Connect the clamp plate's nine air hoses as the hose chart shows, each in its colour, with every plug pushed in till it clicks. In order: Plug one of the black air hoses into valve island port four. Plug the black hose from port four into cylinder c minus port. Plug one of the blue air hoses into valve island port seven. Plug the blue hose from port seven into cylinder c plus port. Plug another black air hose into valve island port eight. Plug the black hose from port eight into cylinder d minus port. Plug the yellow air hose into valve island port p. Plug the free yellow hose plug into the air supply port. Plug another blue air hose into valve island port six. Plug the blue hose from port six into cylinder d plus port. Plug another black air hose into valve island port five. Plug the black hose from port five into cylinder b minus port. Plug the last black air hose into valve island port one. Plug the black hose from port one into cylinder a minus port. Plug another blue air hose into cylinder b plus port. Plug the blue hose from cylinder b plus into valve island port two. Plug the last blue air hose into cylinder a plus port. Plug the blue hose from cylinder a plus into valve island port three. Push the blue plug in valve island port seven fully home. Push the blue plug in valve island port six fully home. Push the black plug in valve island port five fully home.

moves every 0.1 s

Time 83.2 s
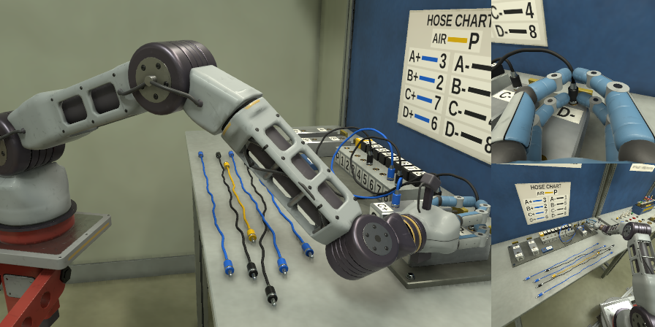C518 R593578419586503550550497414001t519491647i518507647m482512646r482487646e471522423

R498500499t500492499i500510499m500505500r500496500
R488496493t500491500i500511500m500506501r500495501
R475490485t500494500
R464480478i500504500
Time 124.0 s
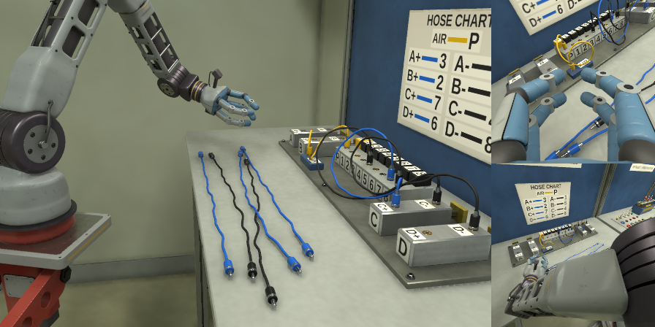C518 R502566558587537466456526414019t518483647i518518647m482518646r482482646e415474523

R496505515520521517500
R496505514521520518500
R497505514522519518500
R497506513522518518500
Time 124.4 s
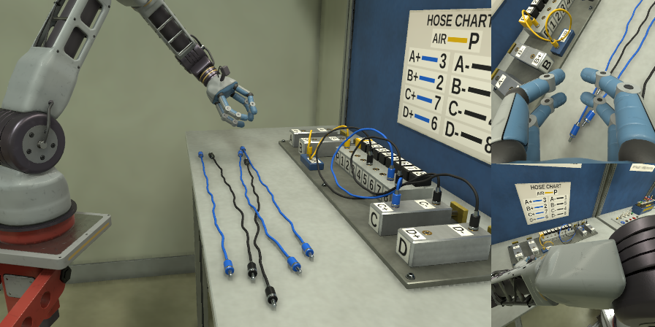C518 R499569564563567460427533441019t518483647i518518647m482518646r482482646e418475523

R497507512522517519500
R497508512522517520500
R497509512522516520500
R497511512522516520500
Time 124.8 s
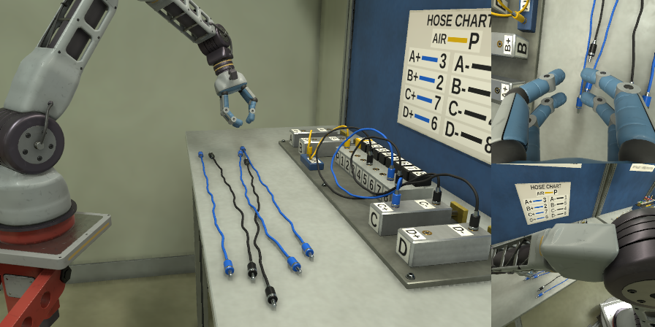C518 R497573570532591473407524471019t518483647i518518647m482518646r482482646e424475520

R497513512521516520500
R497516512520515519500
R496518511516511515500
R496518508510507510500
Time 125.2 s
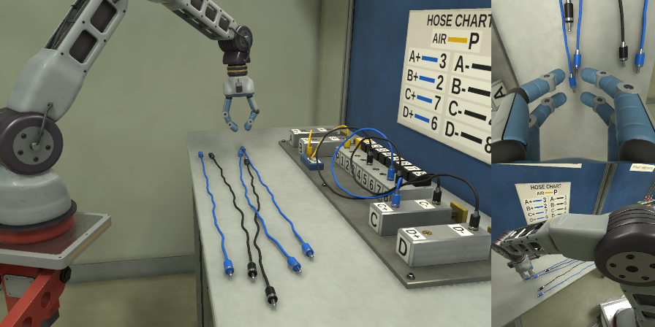C518 R495579576504600496400504495019t518483647i518518647m482518646r482482646e431478517

R497513504504504505500
hold
hold
hold
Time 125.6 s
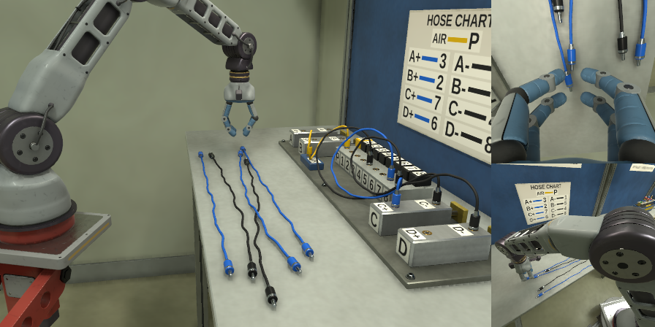C518 R494582577500600500400500498019t518483647i518518647m482518646r482482646e433479518

R502508489t500496500i500503500m500504500r500496500
R505516478t500494500i500506500m500506500r500494500
R506523473499500500500
R505525476
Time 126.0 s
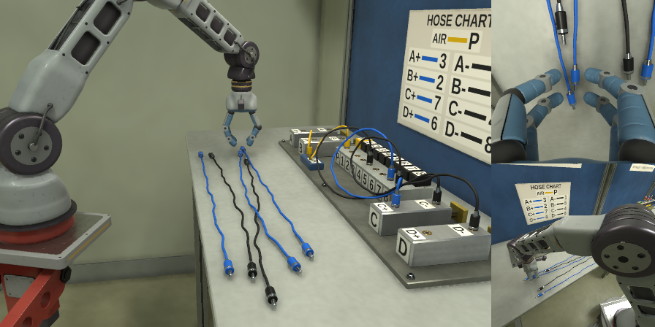C518 R496589568500600499400500498030t518477647i518523647m482523646r482477646e434479515

R503526484499500500500
R501523493
R500515499
R500505499
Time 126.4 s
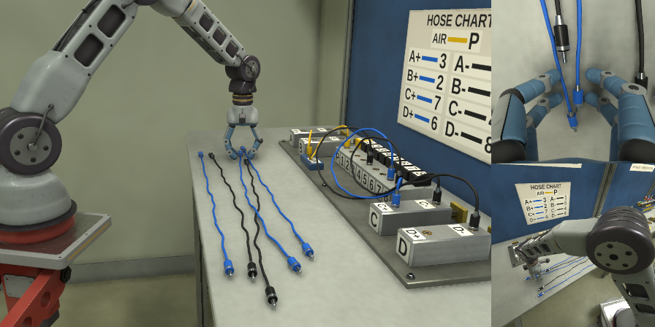C518 R496597565500600499400500498030t518477646i518524647m482523646r482477646e437481516

hold
R500501500t501501500i500498500m500499500r500501500
Rt501504500i500495500m500495500r500504500
hold
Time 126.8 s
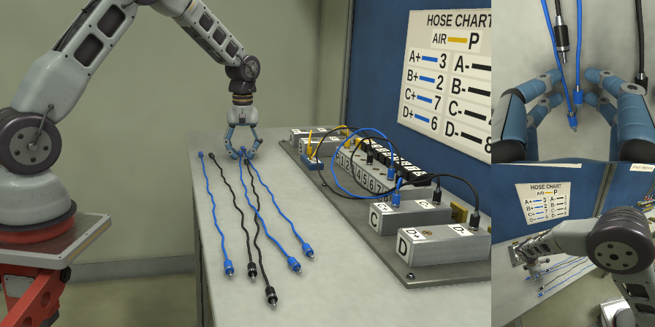C518 R496597565500600498400500498026t519479646i518521647m482521646r482479646e437481516

Rt500504500i500495500r500504500
Rt500504500i500495500m500495500r500504500
Rt500504500i500495500r500504500
Rt500504500i500495500m500496500r500504500
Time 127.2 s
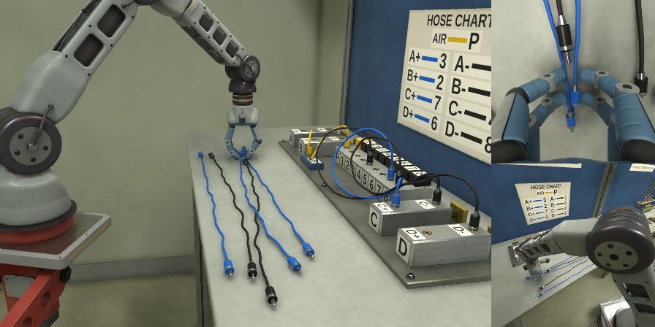C518 R496597565500600498400500498016t519484646i518516647m482517646r482483646e437481516

Rt500504500i500495500m500495500r500504500
Rt500504500i500495500m500501500r500504500
Rt500504500i500495500r500505500
Rt500505500i500494500m500501500r500506500
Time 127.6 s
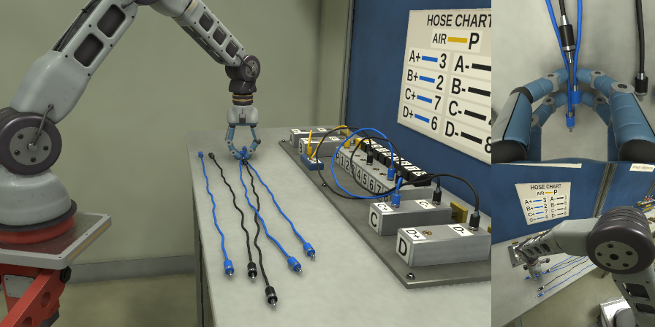C518 R496597565500600499400500498008t519488647i518511647m482518647r482485647e437481516

Rt500505500i500494500
Rt500505500i500493500r500506500
Rt500506500i500493499r500507499
Rt500507500i500492499r500508499
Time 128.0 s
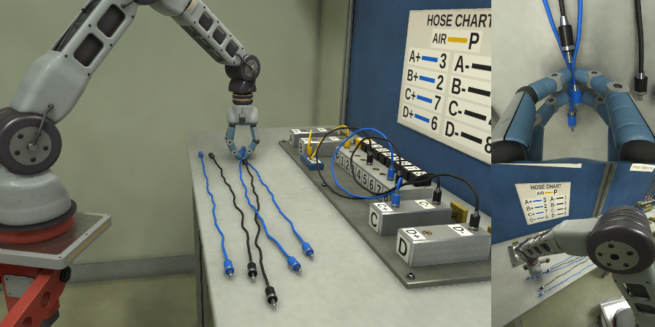C518 R496596565500600499400500498001t519491648i518509648m482519647r482487648e437481516

Rt500508499i500491499r500509499
Rt500503498i500496498
Rr500510498
Rt500506497i500492497m500497499r500506497
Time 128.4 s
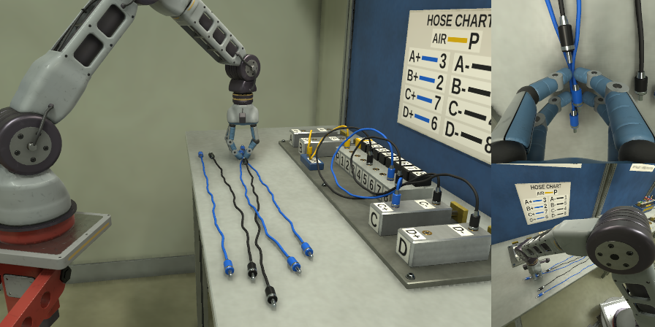C518 R496596565500600499400500498001t519492648i518509648m482520647r482491649e437481516

Rt500511496i500486495m500491497r500512495
Rt500515494i500480491m500484494r500517491
R499502500t500517492i500476488m500481492r500521489
Rt500517492m500482493
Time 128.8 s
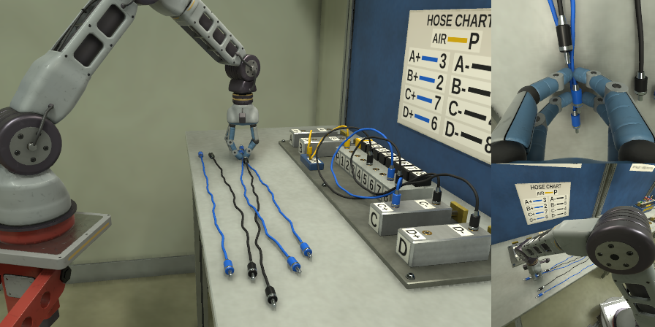C518 R496596565500600498400500498000t519493648i518508648m482518646r482493647e437481516

hold
hold
hold
hold
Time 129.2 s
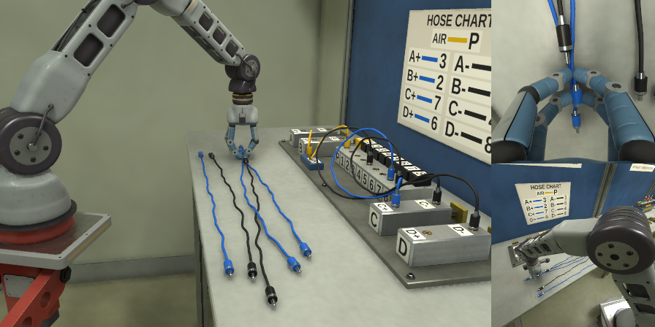C518 R496596565500600498400500498000t519493648i518508648m482518646r482493647e437481516

R500489498
R501474495499499498500
R503457487496495492500
R505451479491492487500
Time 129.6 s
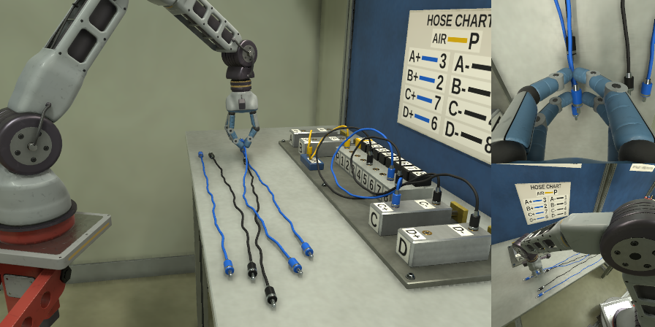C518 R497584561507600495400507493000t519493648i518507648m482518646r482493647e433476512

R508453467487490484500
R511462458483490483500
R514473449478490484500
R516482445474490484500i500478489
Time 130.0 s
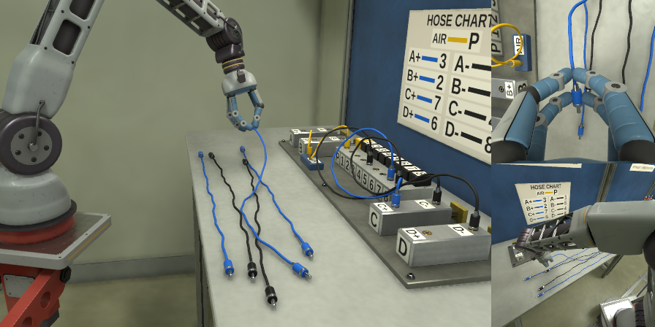C518 R503569542532591472407525475000t519494648i518507648m482518646r482493647e422467505

R517488443472489485500r500519490
R516489442471488485500
R517490442471487485500
R519490442471487486500
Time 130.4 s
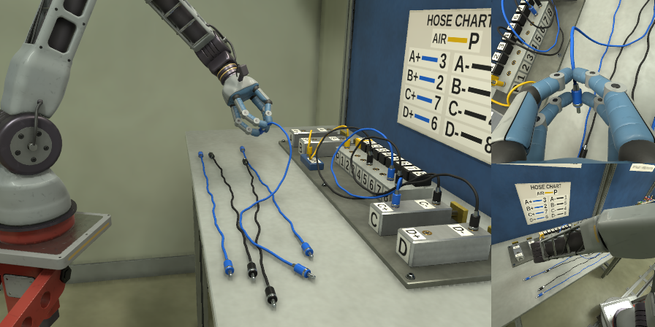C518 R511563517556565449420528448000t519494648i518506648m482518646r482493647e419465501

R527492446472487487500
R536495451474487487500
R547499462477487487500
R555502473479486487500
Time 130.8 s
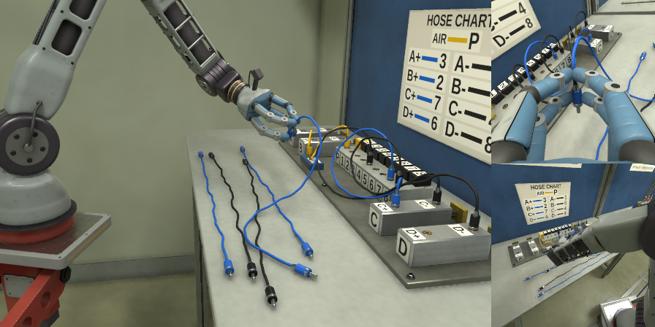C518 R528560499575534444436519426000t519494648i518506648m482518646r482493647e426467500

R560505483482486488500
R562506489485486488500
R563509491488486488500
R563510490490487489500
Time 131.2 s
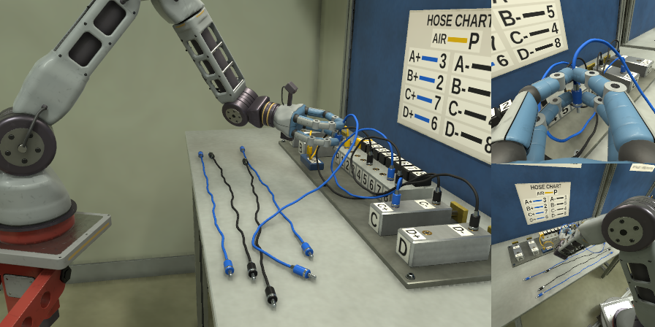C518 R554562495589510455454511412000t519494648i518506648m482518646r482493647e445478500

R561514487492489490500
R556518486494491492500
R543522487
R528522489499498498500
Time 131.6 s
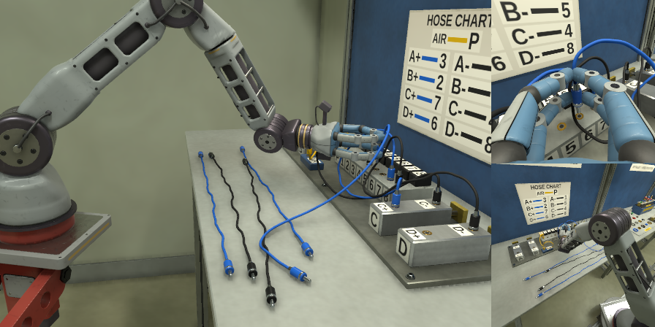C518 R574569490593500463464509407000t519494648i518506648m482518646r482493647e461492496

R514515494
hold
hold
hold
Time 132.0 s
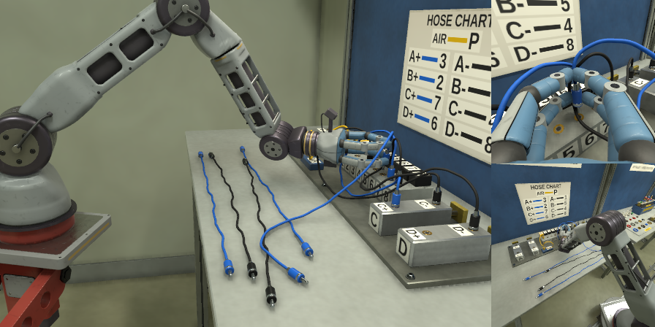C518 R576571489593499464464509407000t519494648i518505648m482518646r482493647e465496495

hold
hold
hold
hold
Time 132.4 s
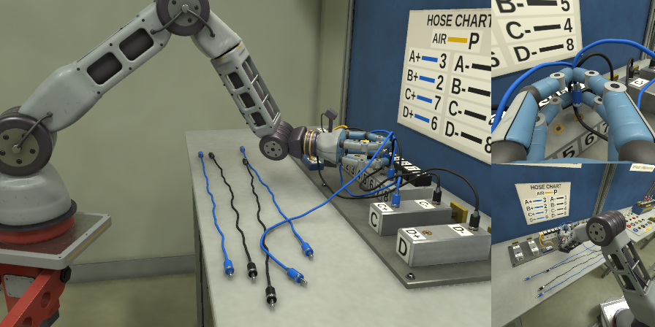C518 R576571489593499464464509407000t519494648i518505648m482518646r482493647e465496495

hold
hold
hold
hold
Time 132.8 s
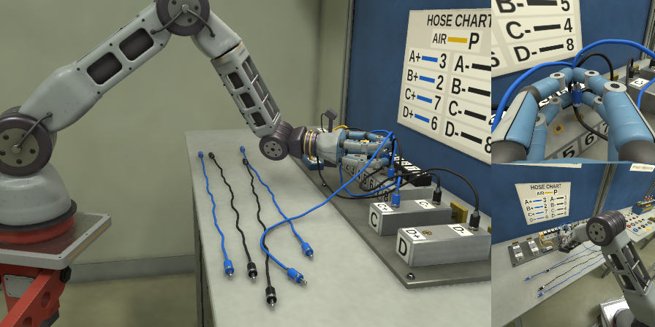C518 R576571489593499464464509407000t519494648i518505648m482518646r482493647e465496495

hold
hold
hold
hold
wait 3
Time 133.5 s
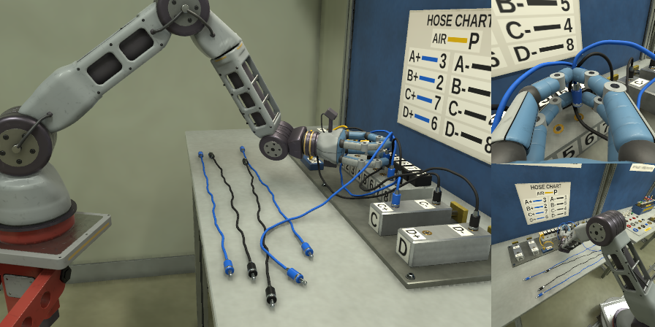C518 R576571489593499464464509407000t519494648i518505648m482518646r482493647e465496495

hold
hold
hold
hold
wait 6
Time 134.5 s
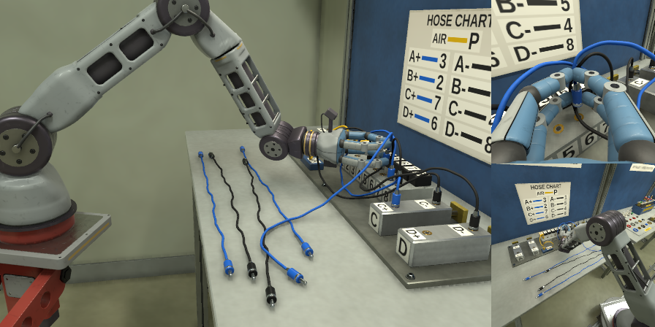C518 R576571489593499464464509407000t519494648i518505648m482518646r482493647e465496495

hold
hold
hold
hold
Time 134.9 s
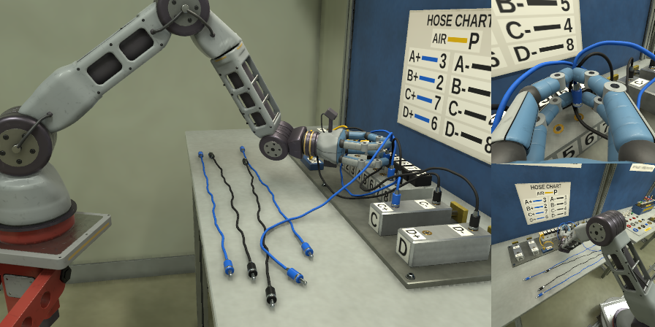C518 R576571489593499464464509407000t519495648i518505648m482518646r482493647e465496495

hold
hold
hold
hold
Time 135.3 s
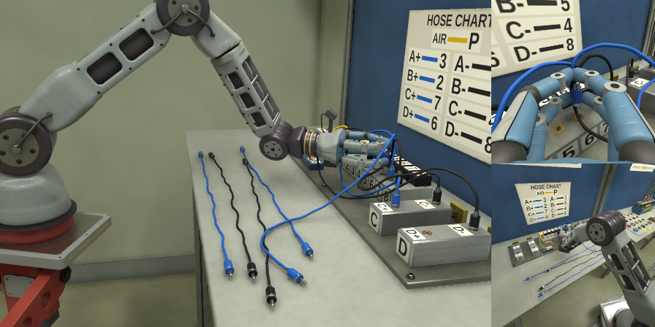C518 R576571489593499464464509407000t519495647i518505648m482518646r482493647e465496495

hold
hold
hold
hold
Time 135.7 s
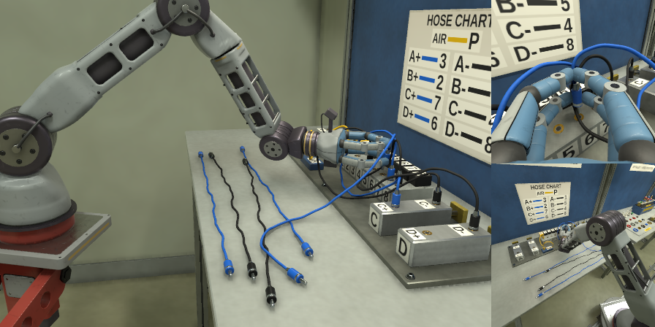C518 R576571489593499464464509407000t519495647i518505648m482518646r482493647e465496495

hold
hold
hold
hold
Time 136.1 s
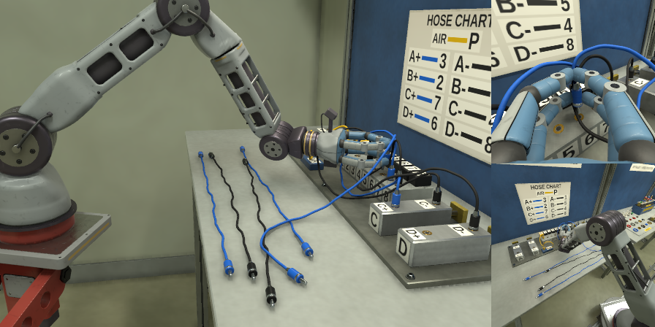C518 R576571489593499464464509407000t519495647i518505648m482518646r482493647e465496495

hold
hold
hold
hold
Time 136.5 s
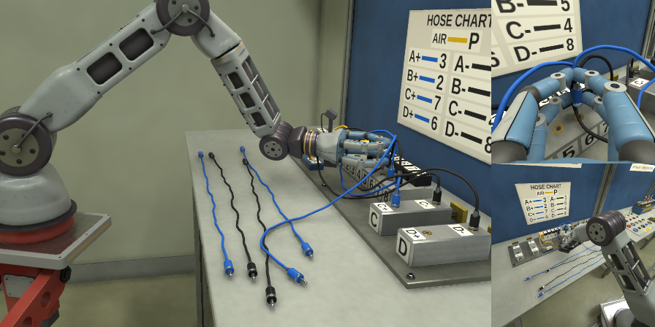C518 R576571489593499464464509407000t519495647i518505648m482518646r482493647e465496495

R495499496499494500500
R489498491499488500500
R487497488499485500500
R488499489500485500500
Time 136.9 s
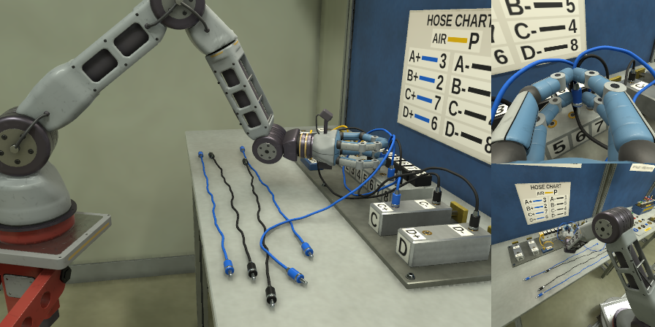C518 R573571487597499477477508403000t519495647i518505648m482518646r482493647e463492489

R489498489500486500500
R492499492500491500500
hold
hold
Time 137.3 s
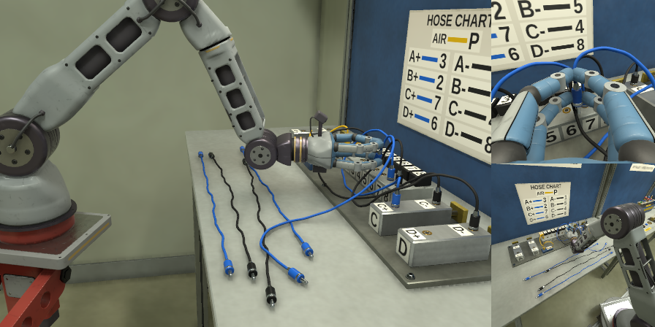C518 R570570484599499490490508401000t519495647i518505648m482518646r482493647e461489483

hold
hold
hold
hold
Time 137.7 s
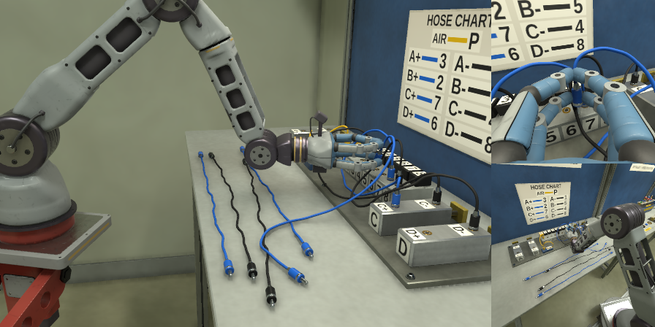C518 R570570484599499490490508401000t519495647i518505648m482518646r482493647e461489483

hold
hold
hold
hold
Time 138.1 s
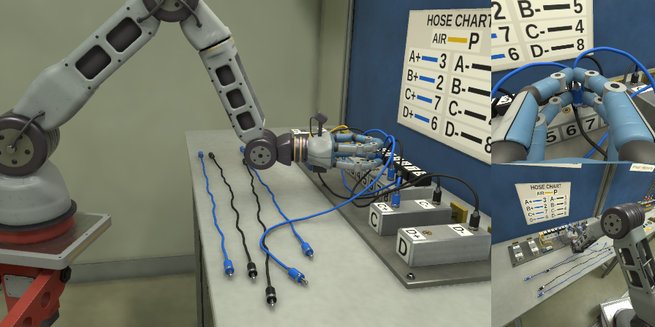C518 R570570484599499490490508401000t519495647i518505648m482518646r482493647e461489483

hold
hold
hold
hold
hold
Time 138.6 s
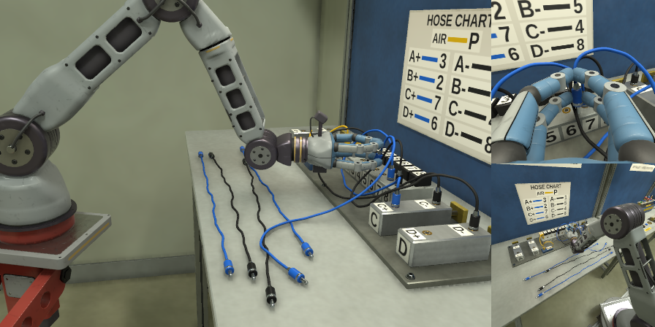C518 R570570484599499490490508401000t519495647i518505648m482518646r482493647e461489483

hold
hold
hold
hold
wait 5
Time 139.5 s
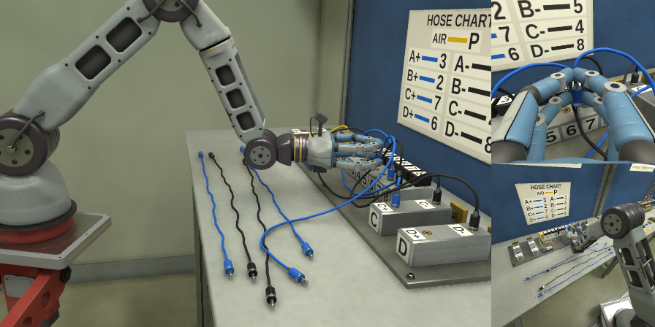C518 R570570484599499490490508401000t519495647i518505648m482518646r482493647e461489483

hold
hold
hold
hold
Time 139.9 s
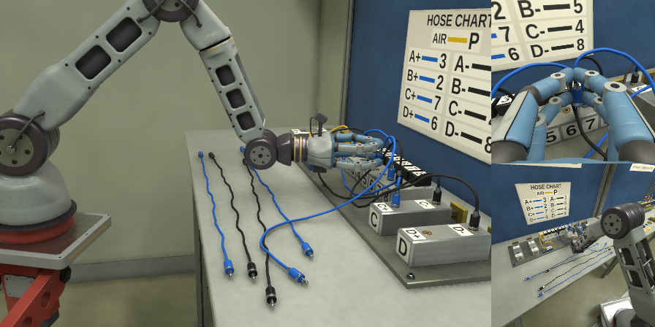C518 R570570484599499490490508401000t519495647i518505648m482518646r482493647e461489483

hold
hold
hold
hold
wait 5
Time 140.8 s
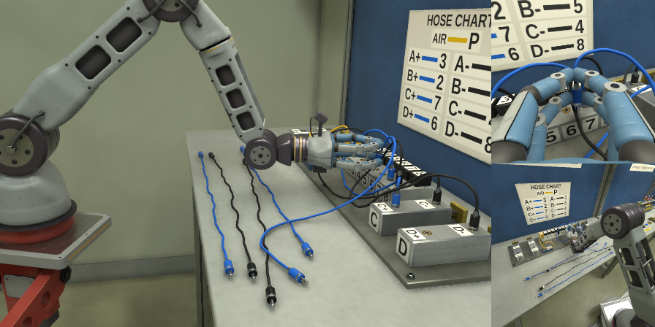C518 R570570484599499490490508401000t519495647i518505648m482518646r482493647e461489483

hold
hold
hold
R492501499499500501500
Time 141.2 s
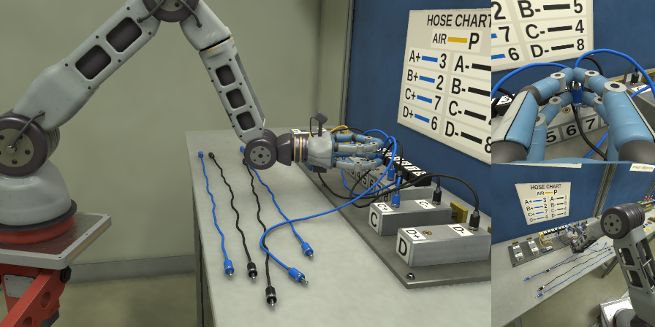C518 R570570484599499490490508401000t519495647i518505648m482518646r482493647e461489483

R484502498498501501500
R480501498498502500500
R480502498498502500500
R481501498499502500500
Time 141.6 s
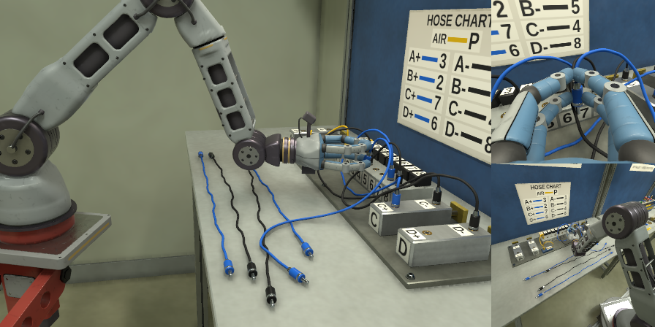C518 R562571483599499488488505401000t519495647i518505648m482518646r482493647e459487483

R483502499499502500500
R489502500
hold
hold
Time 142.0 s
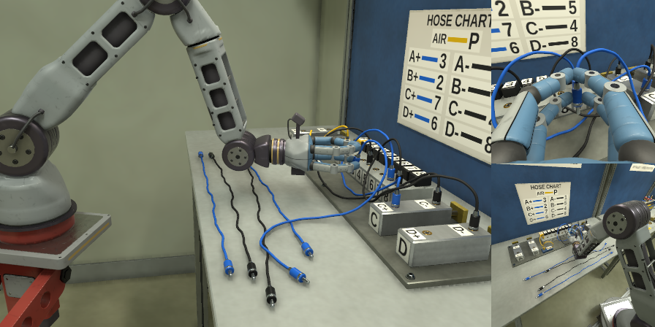C518 R557572483599499486486504401000t519495647i518505648m482518646r482493647e458486484

hold
hold
hold
hold
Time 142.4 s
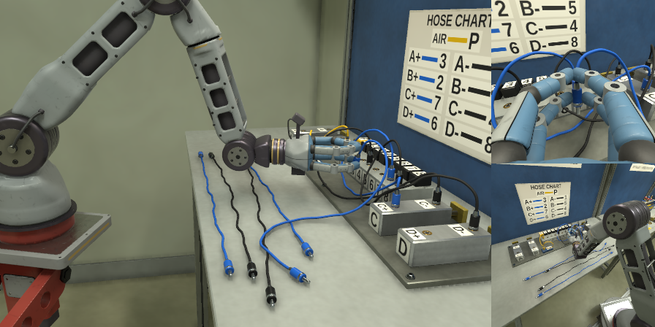C518 R557572483599499486486504401000t519495647i518505648m482518646r482493647e458486484

hold
hold
hold
hold
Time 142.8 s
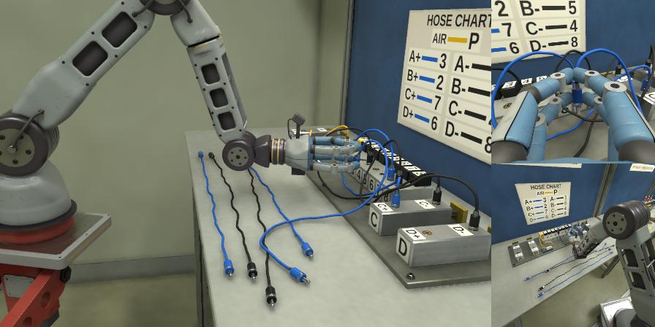C518 R558572483599499486486504401000t519495647i518505648m482518646r482493647e458486484

hold
R508500499
R517500498
R521501498
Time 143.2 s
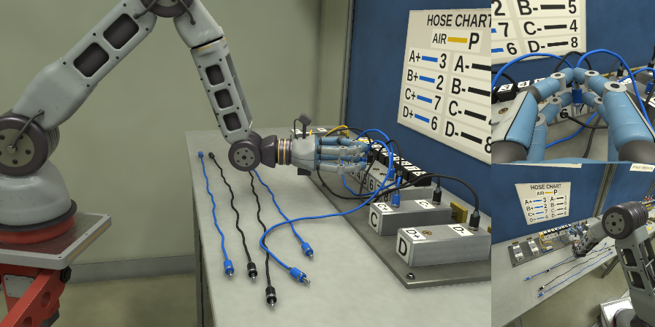C518 R562572482599499486486504401000t519495647i518505648m482518646r482493647e459487484

R520501500499500500500
R520500503
R520500506
R518500509
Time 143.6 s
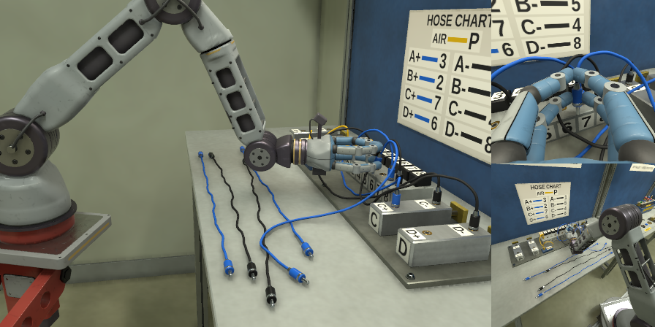C518 R571572484599499486486503401000t519495647i518505648m482518646r482493647e462490484

R516500511
R515500513499500501500
R514500512
R508500508
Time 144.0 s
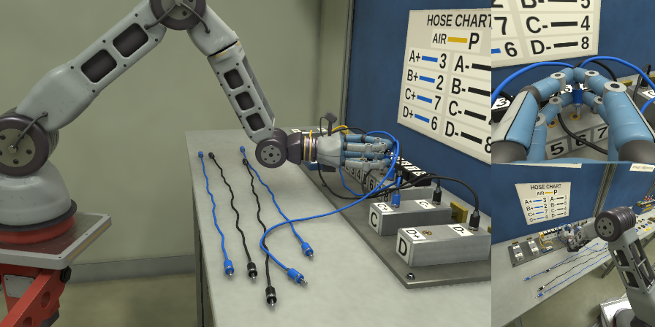C518 R577572489599500486486503401000t519495647i518505648m482518646r482493647e464493487

hold
hold
hold
hold
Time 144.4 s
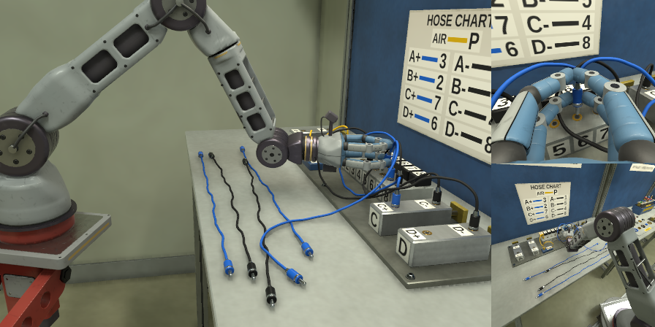C518 R577572489599500486486503401000t519495647i518505648m482518646r482493647e464493487

hold
hold
hold
hold
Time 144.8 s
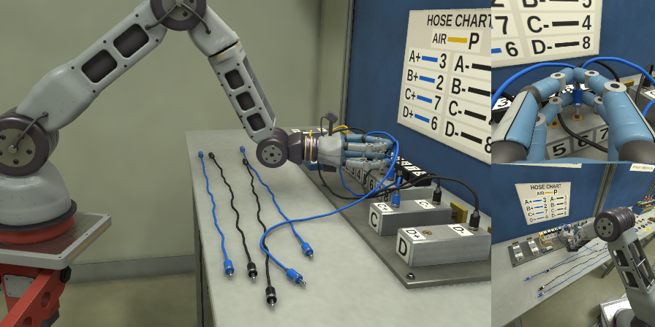C518 R577572489599500486486503401000t519495647i518505648m482518646r482493647e464493487

hold
hold
hold
hold
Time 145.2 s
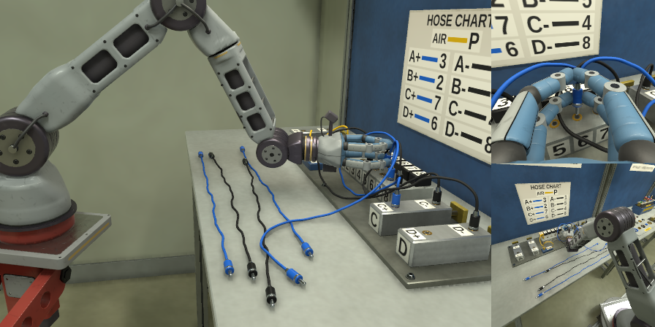C518 R577572489599500486486503401000t519495647i518505648m482518646r482493647e464493487

hold
hold
hold
hold
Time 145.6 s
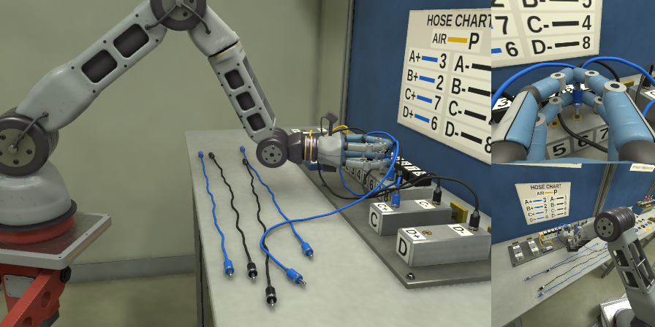C518 R577572489599500486486503401000t519495647i518505648m482518646r482493647e464493487

R501502501498500500500
R502504502495500500500
R502505502
R501505501
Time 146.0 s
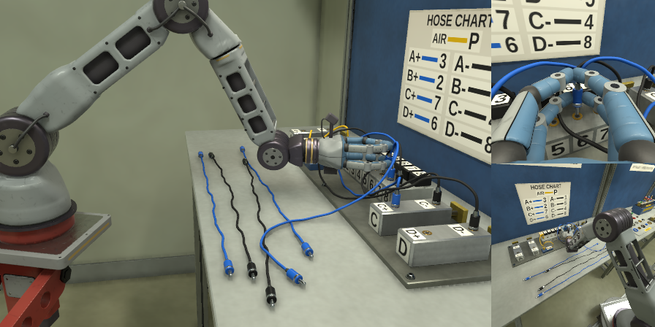C518 R577574490599499486486498401000t519495647i518505648m482518646r482493647e465495487

R501504500
R501504500
R500503500
R498503500
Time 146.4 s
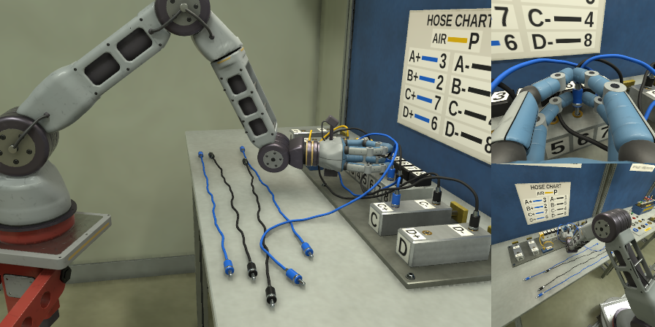C518 R577575490599499486486498401000t519495647i518505648m482518646r482493647e466496488

R498503500
hold
hold
R500501500500500501500
